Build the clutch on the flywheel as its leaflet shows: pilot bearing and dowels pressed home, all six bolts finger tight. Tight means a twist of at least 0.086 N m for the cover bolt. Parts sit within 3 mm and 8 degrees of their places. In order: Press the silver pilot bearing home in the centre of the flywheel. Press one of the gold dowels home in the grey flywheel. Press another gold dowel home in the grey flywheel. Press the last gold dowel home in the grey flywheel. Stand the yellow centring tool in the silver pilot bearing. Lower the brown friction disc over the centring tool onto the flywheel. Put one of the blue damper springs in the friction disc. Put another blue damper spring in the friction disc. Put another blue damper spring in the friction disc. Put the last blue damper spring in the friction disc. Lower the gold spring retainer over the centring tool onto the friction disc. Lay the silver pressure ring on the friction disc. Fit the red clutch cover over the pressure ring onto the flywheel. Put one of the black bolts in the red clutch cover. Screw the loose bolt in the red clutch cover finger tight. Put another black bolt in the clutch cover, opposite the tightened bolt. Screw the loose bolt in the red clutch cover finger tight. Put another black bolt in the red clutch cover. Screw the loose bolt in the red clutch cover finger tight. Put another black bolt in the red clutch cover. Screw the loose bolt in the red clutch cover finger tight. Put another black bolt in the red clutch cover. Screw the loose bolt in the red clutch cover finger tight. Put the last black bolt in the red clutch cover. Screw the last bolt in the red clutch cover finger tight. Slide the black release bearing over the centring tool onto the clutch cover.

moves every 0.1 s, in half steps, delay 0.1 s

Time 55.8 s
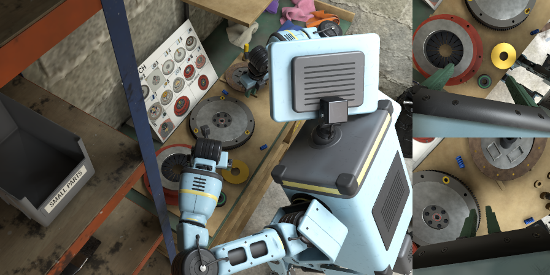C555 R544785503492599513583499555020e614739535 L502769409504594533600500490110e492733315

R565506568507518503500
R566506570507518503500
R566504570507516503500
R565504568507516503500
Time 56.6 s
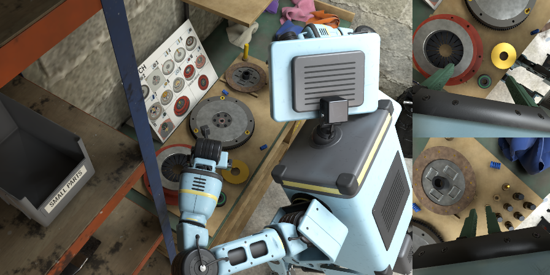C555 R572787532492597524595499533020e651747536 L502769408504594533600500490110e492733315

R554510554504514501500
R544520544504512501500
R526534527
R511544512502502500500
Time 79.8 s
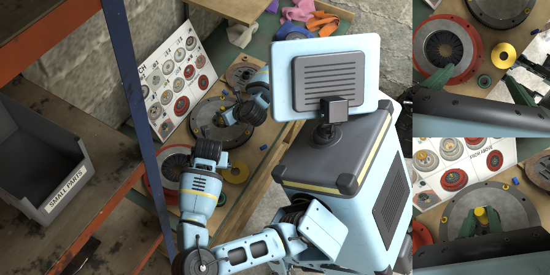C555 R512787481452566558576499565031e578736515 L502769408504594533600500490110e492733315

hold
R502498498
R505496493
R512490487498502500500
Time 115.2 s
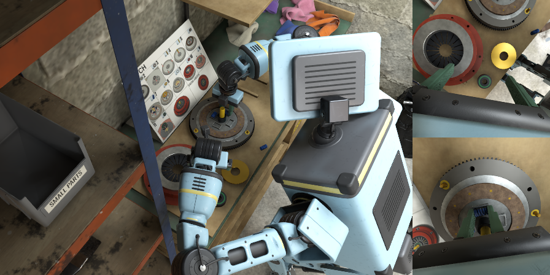C555 R518795487500600500586500449027e587734521 L502769409504594533600500490110e492732315

R500500500500500500509
hold
hold
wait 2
R500490500
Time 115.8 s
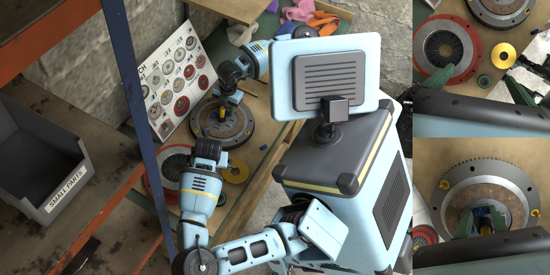C555 R518795487500600500586500449036e587734521 L502769409504594533600500490110e492732315

R504478501
R516472509500494500505
R530476518500488500500
R549486529500482500500e549490527
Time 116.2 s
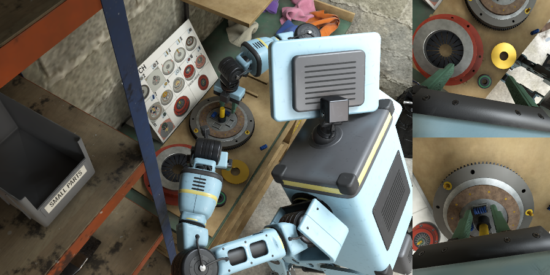C555 R520791488500600500587500451041e589733522 L502769408504594533600500490110e492732315

R562494534500476500497
R565500529500470500500
R562500524500466500500
R556502515500466500500
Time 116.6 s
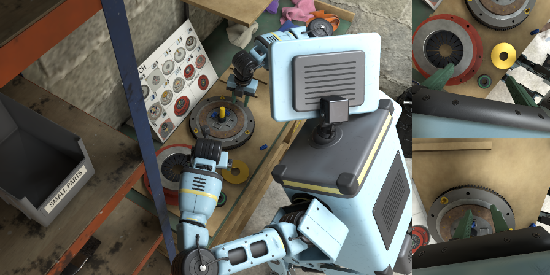C555 R533789494500600500595500469038e601732528 L502769409504594533600500490110e492732315

R551502510500466498500
R548502506500466498500
R546502507500468500500
R547502509500468500500
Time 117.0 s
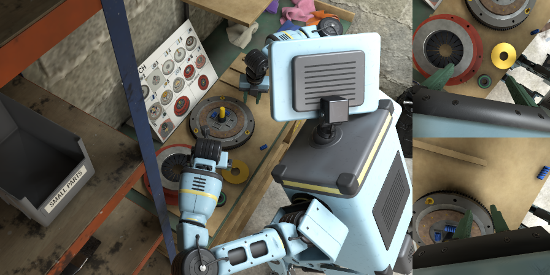C555 R544790496500600500600500494038e611734533 L502769408504594533600500490110e492732315

R547502511500466498500e545502511
R547502509500466498500
R546502507500466500500
R547502509500466500500
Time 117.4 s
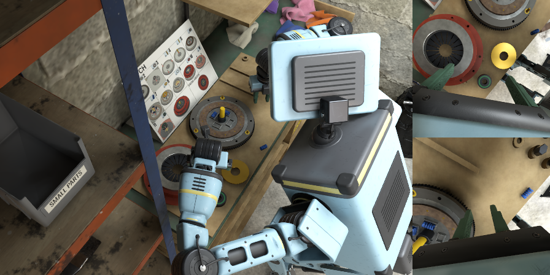C555 R555790498500600500598500519038e621736535 L502769408504594533600500490110e492733315

R547502509500468500500
R544502507500470498500
R542502505500472498500
R536504505500476500500
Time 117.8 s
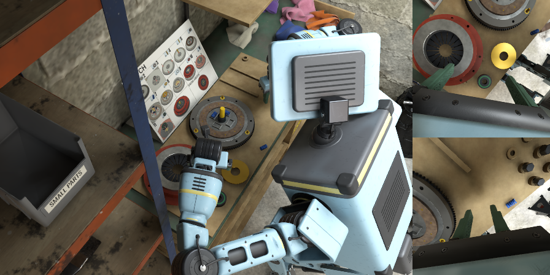C555 R564791499500600500591500542038e631739537 L502769409504594533600500490110e492732315

R529508504500482500500
R528512504500484500500
R528514504500484500500
R529514504500484500500
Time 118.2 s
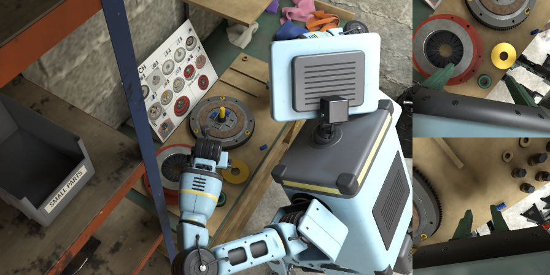C555 R571793500499600500584500554038e638741537 L502769408504594533600500490110e492733315

R529514504500484498500
R529514504502484498500
R529514504502484500500
R529514502500484500500
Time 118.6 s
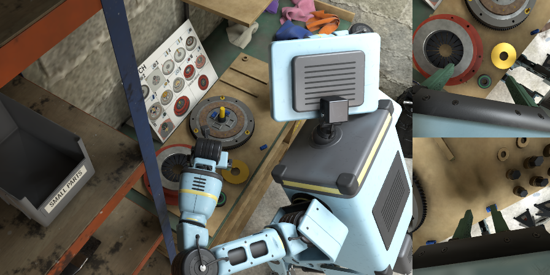C555 R577796501500600501577499564038e645744537 L502769409504594533600500490110e492733315

R529514502500484500500
R525512501500486500500
R518508500500490500500
R510504500
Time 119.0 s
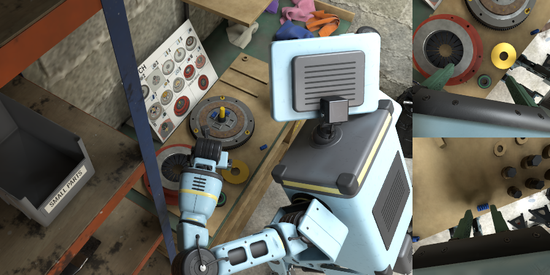C555 R583798501500600500569500572038e651747536 L502769409504594533600500490110e492733315

hold
hold
hold
R500506500
R500514500500500500503
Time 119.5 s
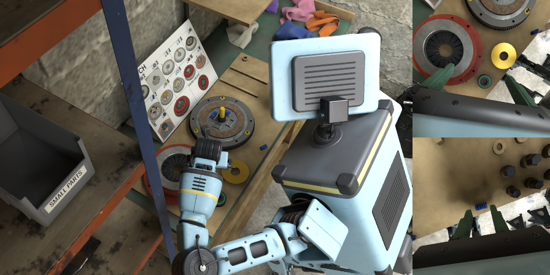C555 R584799501500600501569500573038e653747536 L502769408504594533600500490110e492732315

R500522500
R500524500500500500495e502500500
R500522500
R498516502
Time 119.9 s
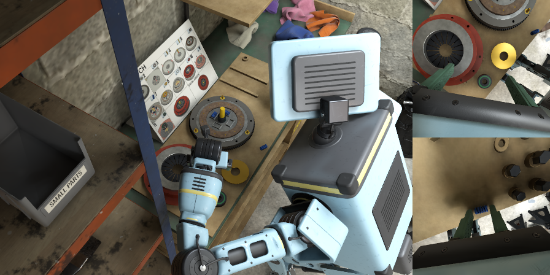C555 R584803501500600500569500573036e653748536 L502769409504594533600500490110e492732315

R500510500
hold
hold
R500500500500500500464
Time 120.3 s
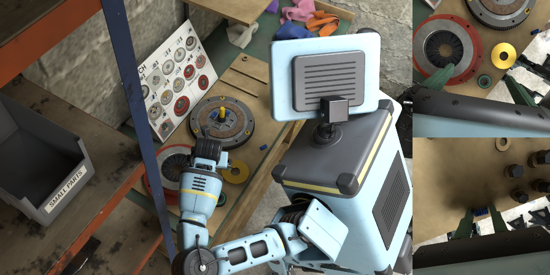C555 R584805501500600500569500573036e653749536 L502769409504594533600500490110e492732315

hold
hold
hold
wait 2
R500488500
